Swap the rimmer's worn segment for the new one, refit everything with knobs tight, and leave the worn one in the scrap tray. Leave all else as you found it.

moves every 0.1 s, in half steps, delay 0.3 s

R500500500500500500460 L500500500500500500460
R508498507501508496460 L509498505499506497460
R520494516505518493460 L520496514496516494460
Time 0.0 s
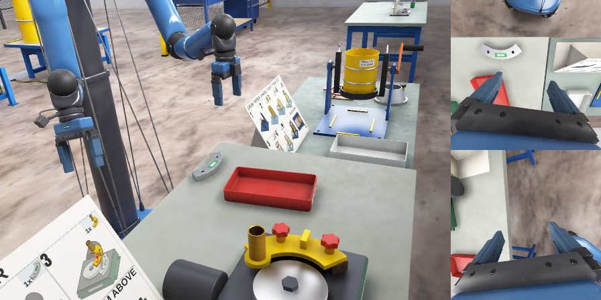C527 R401625481515592464407526527094e366597573 L500611558500600500558500581094e457577621

R538490534509538486461 L541496533492530488500
R562484551515560478500 L562494551490548481500
R576480563519572473500 L574492564494560476467
R581480567520576471500 L574490571498566476500
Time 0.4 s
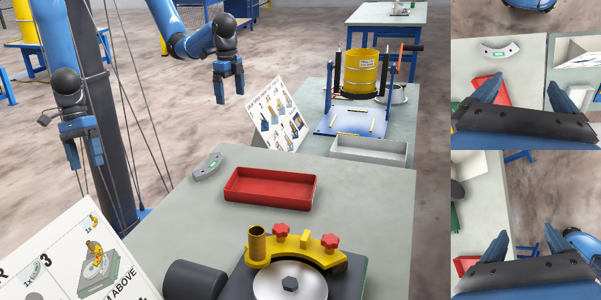C527 R404624483515592465412528537067e366597573 L503610560503600497566500576090e458578622

R581482567521580472500 L570490576504568478500
R581484567521580472500 L566492581510568480500
R582484565523580474500 L560492583513568483500
R581484567523582474500 L555492587518568487500
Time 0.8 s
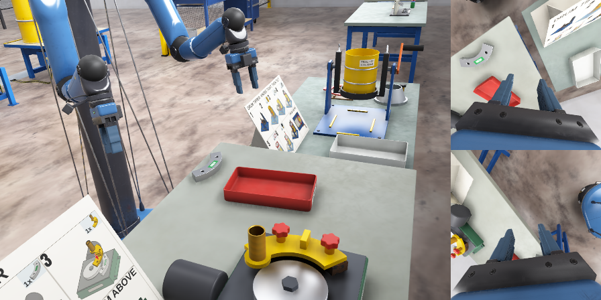C527 R421621497515594469452534581050e367597574 L518608574516598489592489539050e458583632

R583486568522582476500 L551494592519570488500
R585488569524582477500 L545496594520570486500
R585488569523582479500 L540496597520568486500
R583488568523582479500 L533496598520568486500
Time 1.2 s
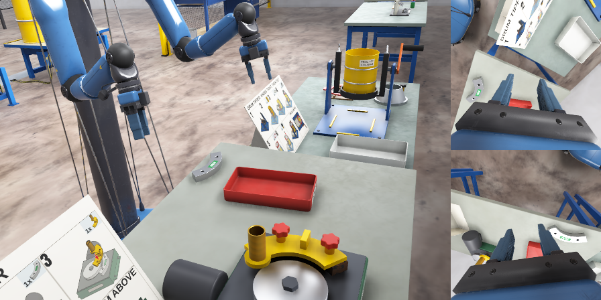C527 R439617512516595474515523596050e372596572 L532607593522597489596477486050e461586641

R581488567522582481500 L527496598520568486500
R581488567524584481500 L522496594518564486500
R583488568523584483500 L516498577516552487500
R583488568525584486500 L508498552510536491500
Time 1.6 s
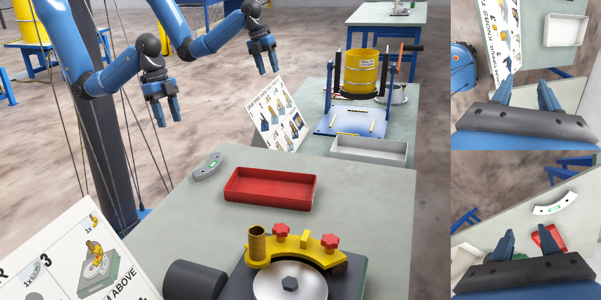C527 R458615527517597480572502570050e382594570 L540606615526596490573474437050e462588649

R583490568525584486500 L504498529506518496500
R583492568525584486500 L503500510503506497500
R581492567524584488500 L500500500
R582492565523584490500
